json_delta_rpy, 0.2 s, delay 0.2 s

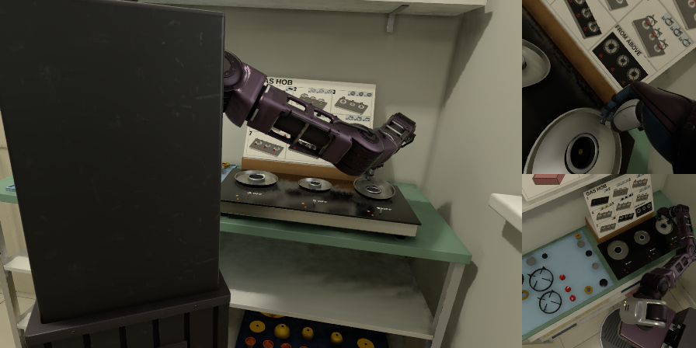R 209 -684 94, 3 0 -100, 96 -29 3, 0, tips 13 35 104, 19 46 105, 5 46 105, -9 36 47, -18 35 43. Base. Camera -561 -5 417, 87 -37 -33, -37 -93 6

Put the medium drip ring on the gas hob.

{"arm": {"position": {"x": 1.2, "y": -0.6, "z": -4.9}, "rotation": {"roll": 0.7, "pitch": 1.5, "yaw": 0.0}}}
